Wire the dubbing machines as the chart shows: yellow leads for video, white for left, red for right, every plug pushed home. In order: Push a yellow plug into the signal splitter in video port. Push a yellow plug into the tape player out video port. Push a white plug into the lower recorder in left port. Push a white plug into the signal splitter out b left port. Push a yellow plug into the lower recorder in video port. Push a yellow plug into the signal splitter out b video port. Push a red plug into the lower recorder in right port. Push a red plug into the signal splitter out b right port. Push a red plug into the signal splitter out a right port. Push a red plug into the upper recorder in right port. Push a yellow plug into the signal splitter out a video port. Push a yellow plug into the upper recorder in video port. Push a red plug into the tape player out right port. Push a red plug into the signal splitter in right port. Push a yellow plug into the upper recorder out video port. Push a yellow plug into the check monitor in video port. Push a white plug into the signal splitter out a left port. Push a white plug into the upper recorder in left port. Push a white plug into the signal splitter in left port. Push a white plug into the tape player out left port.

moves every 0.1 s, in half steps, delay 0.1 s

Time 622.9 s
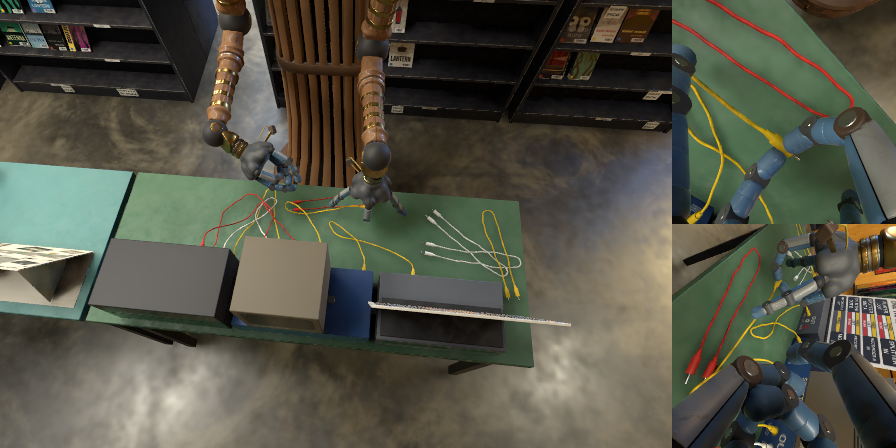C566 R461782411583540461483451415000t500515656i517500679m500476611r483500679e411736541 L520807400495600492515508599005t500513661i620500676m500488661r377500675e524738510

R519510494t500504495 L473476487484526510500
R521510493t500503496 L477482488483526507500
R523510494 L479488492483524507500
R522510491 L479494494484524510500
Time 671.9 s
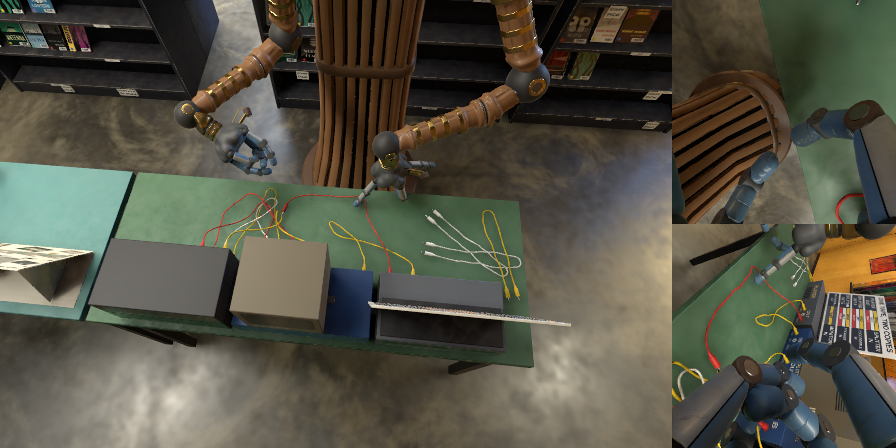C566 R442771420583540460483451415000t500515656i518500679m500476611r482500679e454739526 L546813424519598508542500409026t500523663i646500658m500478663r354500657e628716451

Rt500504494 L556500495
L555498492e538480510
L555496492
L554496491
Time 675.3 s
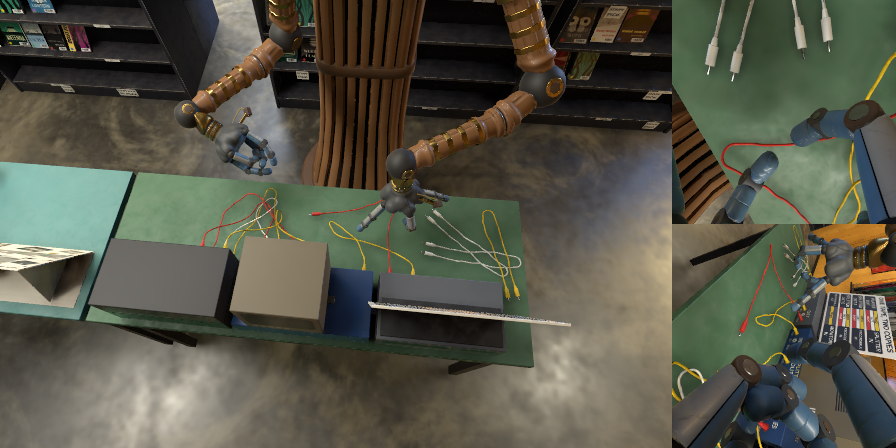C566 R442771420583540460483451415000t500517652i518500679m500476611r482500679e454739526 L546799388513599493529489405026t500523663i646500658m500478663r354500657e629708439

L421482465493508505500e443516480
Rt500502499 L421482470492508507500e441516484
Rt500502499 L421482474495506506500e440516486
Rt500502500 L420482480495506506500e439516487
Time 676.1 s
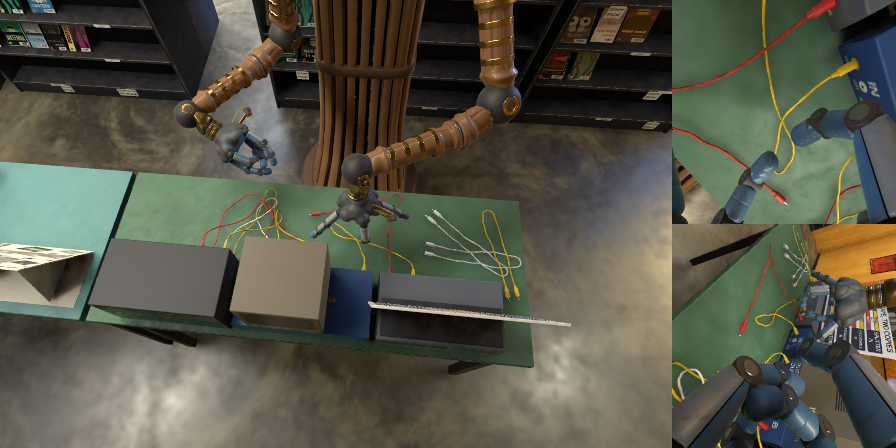C566 R442771420583540460483451415000t500515656i518500679m500476611r482500679e454738526 L511792376504599486520485403026t500523663i646500658m500478663r354500657e602715431

Rt500504494 L431494508500506504500e441516506
L436498513500506504500e445516508
L440502517500506504500e447514512
L445504520501506503500e450514515
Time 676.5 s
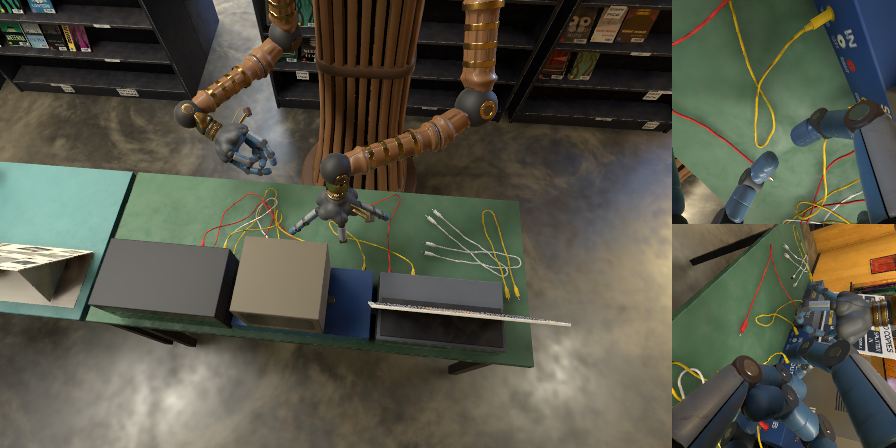C566 R442771420583540460483451415000t500517652i518500679m500476611r482500679e454739526 L495792377501599487516487402026t500523663i646500658m500478663r354500657e588718432

L448506523503504504500e452514516
Rt500502498 L453508528504504502500e455514518
Rt500502499 L460508527504506502500e460512518
L463512529504504502500e463512520
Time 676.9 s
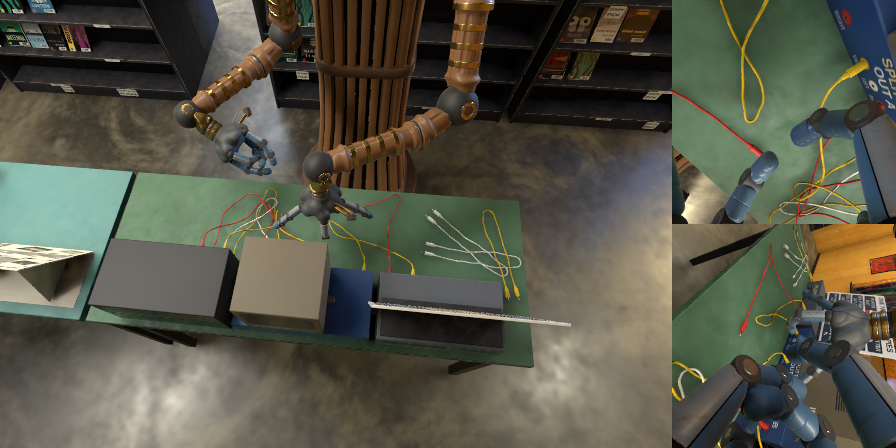C566 R442771420583540460483451415000t500517652i518500679m500476611r482500679e454739526 L483793381499599490512490401026t500523663i646500658m500478663r354500657e577721435

Rt500502500 L467512530504504502500e466510519
Rt500502500 L472514533504504500500e468510520
Rt500502500 L477514529504504500500e470508519
Rt500503498 L479514528504504500500
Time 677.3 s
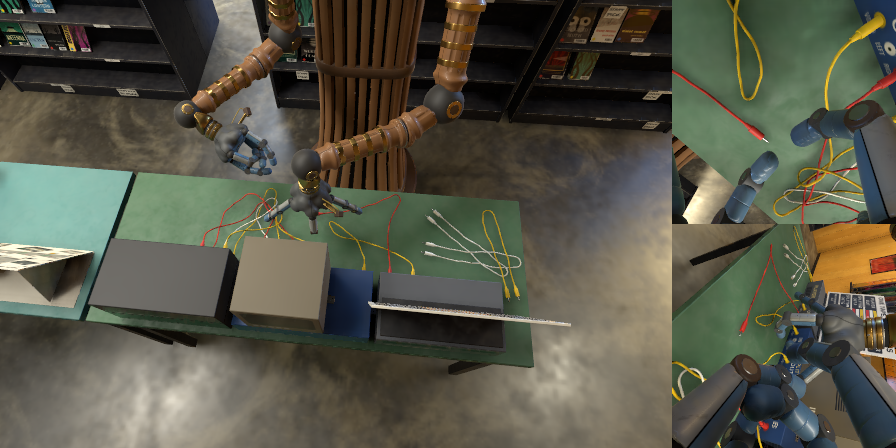C566 R442771420583540460483451415000t500516655i518500679m500476611r482500679e454739526 L475796388499600494509494401026t500523663i646500658m500478663r354500657e569723439

Rt500504495 L483512530504504500500e479506516
L487510525
Rt500504494 L490512524503502499500e483506516
L492510521503502499500
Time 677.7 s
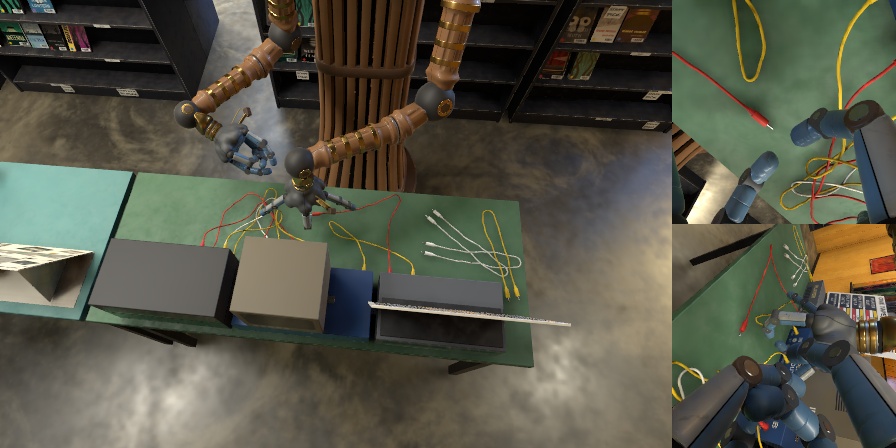C566 R442771420583540460483451415000t500516654i518500679m500476611r482500679e454738526 L471799394499600497507497400026t500523663i646500658m500478663r354500657e565725443

L493508519503502499500
L496504513e490502506
Rt500502498 L498504508
Rt500502499 L501502507502500501500
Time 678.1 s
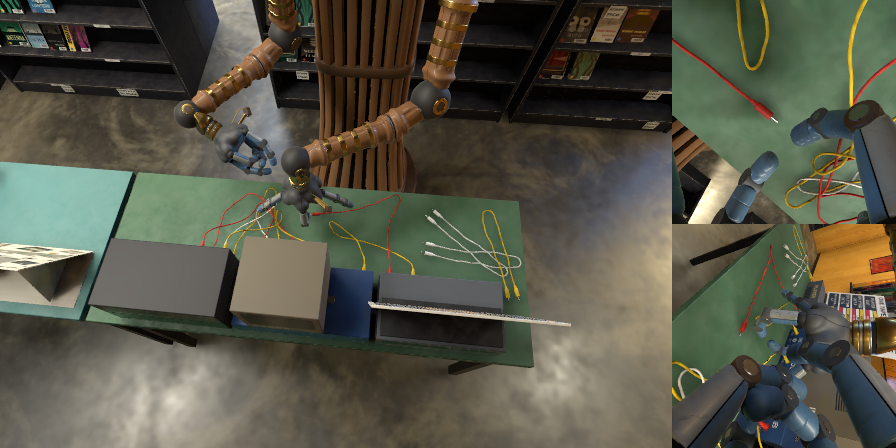C566 R442771420583540460483451415000t500517652i518500679m500476611r482500679e454738526 L469802397500600499505499400026t500523663i646500658m500478663r354500657e562726445

hold
Rt500502499
Rt500502499
Rt500502500
Rt500502500
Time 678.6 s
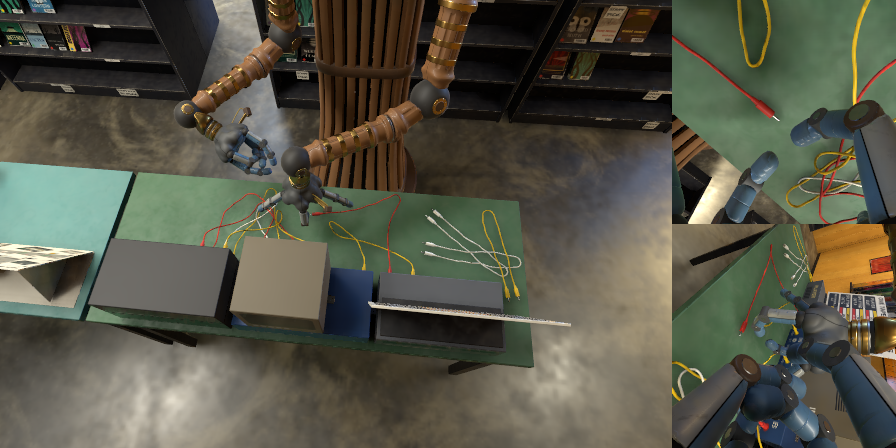C566 R442771420583540460483451415000t500517654i518500679m500475611r482500679e454738526 L469802398500600500505500400026t500523663i646500658m500478663r354500657e562726445

Rt500502498
Rt500504495
Rt500504494 L504498502
Rt500504495
Rt500503496 L504498502
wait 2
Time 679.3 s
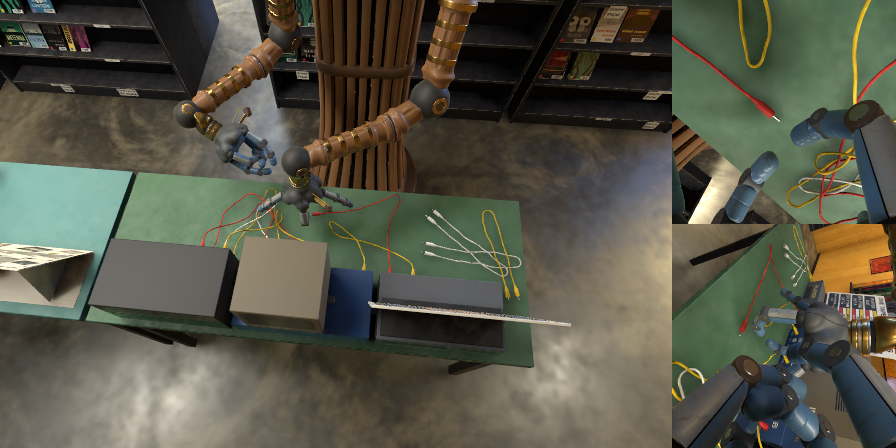C566 R442771420583540460483451415000t500517652i518500679m500476611r482500679e454738526 L469802398500600500505500400026t500523663i646500658m500478663r354500657e562726446

L507510504
Rt500502499 L513524504
L519534507
Rt500502499 L522540509
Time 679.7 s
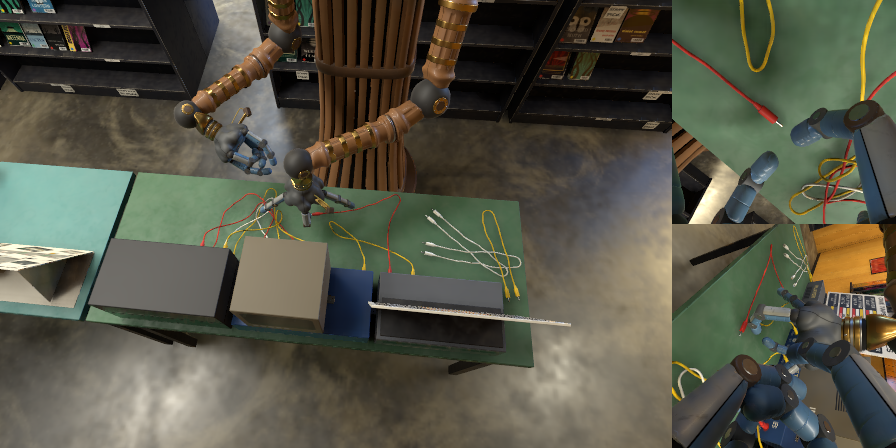C566 R442771420583540460483451415000t500517653i518500679m500476611r482500679e454738526 L471806398500600500505500400026t500523663i646500658m500478663r354500657e563726447

Rt500502499 L522542509
Rt500502500 L521540508
Rt500502500 L514532507
L507524504
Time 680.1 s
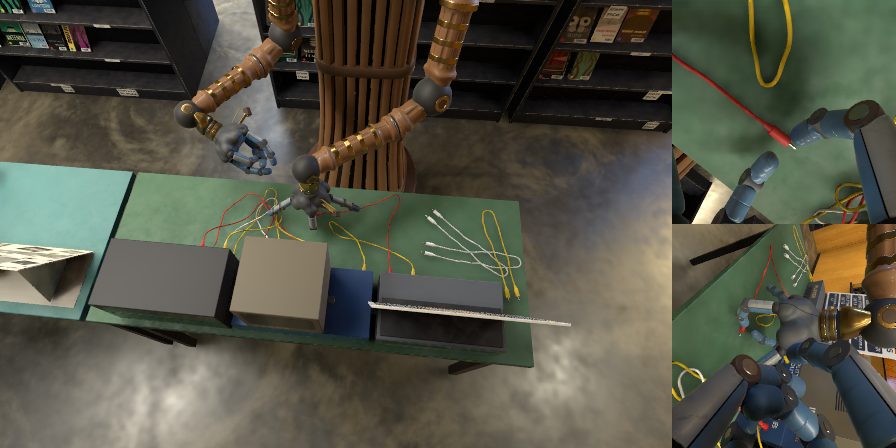C566 R442771420583540460483451415000t500516655i518500679m500476611r482500679e454738526 L475815400500600501505501400026t500523663i646500658m500478663r354500657e565729451

Rt500504495 L502518501
L500512500
Rt500504494 L502506501
hold
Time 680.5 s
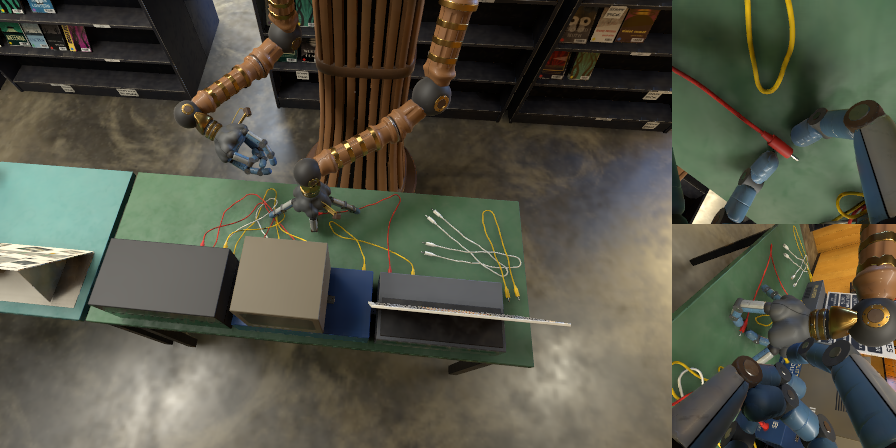C566 R442771420583540460483451415000t500517653i518500679m500476611r482500679e454738526 L475819400500600500505500400026t500523663i646500658m500478663r353500657e564729451

hold
Lt500495500m500505500
Lt500489500m500510500
Rt500502499 Lt500498499i499500501m500504498r502500501
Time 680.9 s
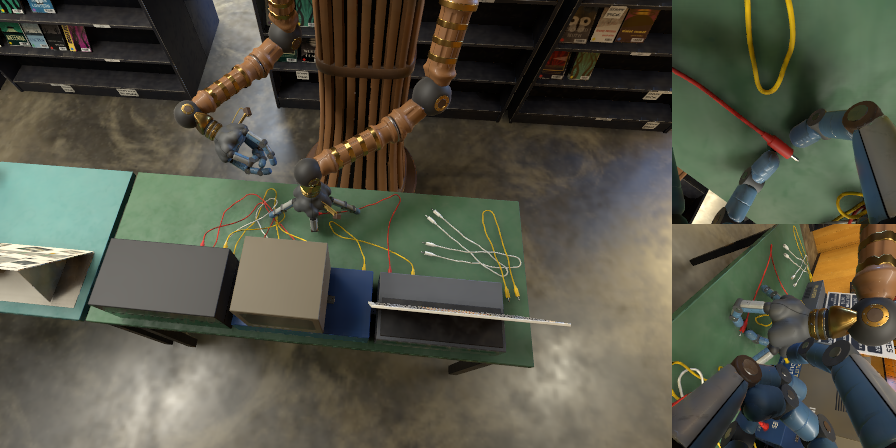C566 R442771420583540460483451415000t500517652i518500679m500476611r482500679e454738526 L475819400499600500505500400020t500520663i646500658m500480663r353500657e565729451

Lt500495497i493500505m500509495r505500504
Rt500502499 L502500501498500499500t500493495i493500506m500512492r507500506
Rt500502499 Li492500506r508500506
Rt500502500 Li492500506r508500506
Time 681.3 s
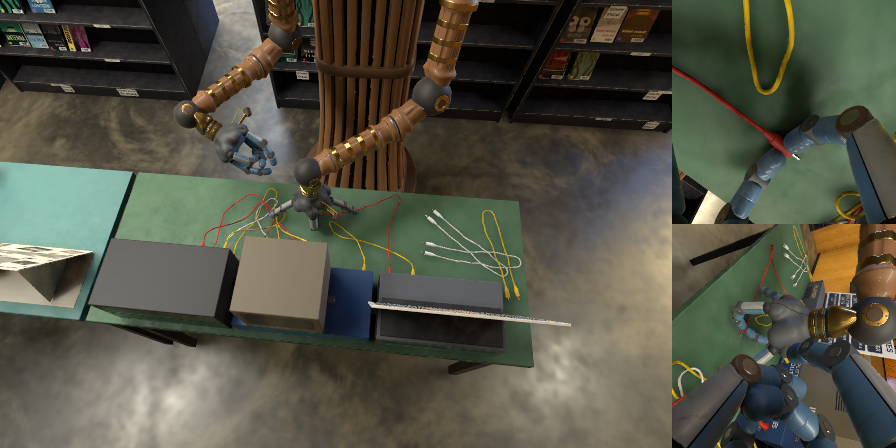C566 R442771420583540460483451415000t500517653i518500679m500476611r482500679e454738526 L475819400499600500505500400005t500514660i640500662m500488660r355500658e565729451

Rt500502500 Li492500506r508500506
Rt500502498 Lt500495497i492500506r508500506
Rt500504495 Li492500506
Rt500504494 Lm500509494
Rt500504495 L503498504
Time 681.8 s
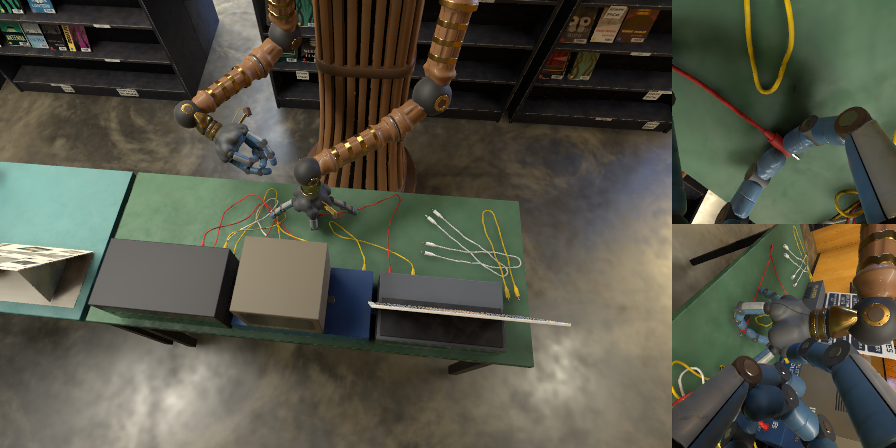C566 R442771420583540460483451415000t500516654i518500679m500476611r482500679e454738526 L475818400499600499505499400005t500513661i637500665m500488661r358500660e565729451

L503492504
L503486504t500494496i492500505r508500506
L503484504i492500505r508500506
L503482504i492500505r508500505
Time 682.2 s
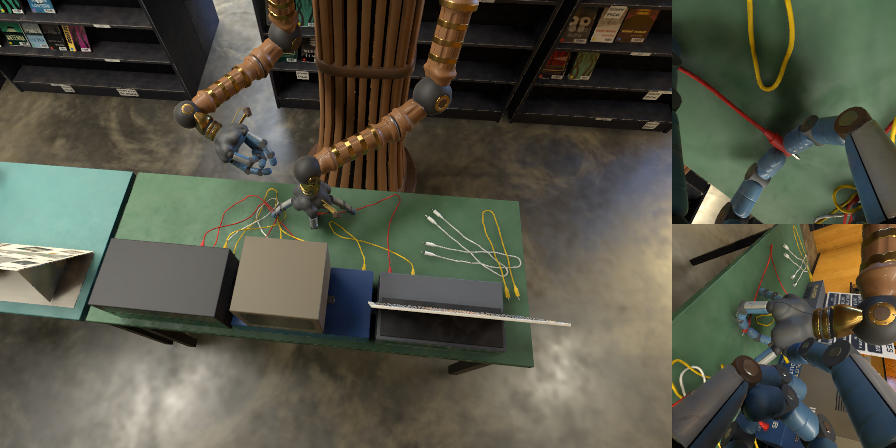C566 R442771420583540460483451415000t500517652i518500679m500476611r482500679e454738526 L475816400500600499505499400005t500513661i629500670m500488661r364500665e565729452

Rt500502498 L503480504i492500505r508500505
Rt500502499 L503482504m500510493r508500505
Lr507500504
Rt500502499 Lr507500504
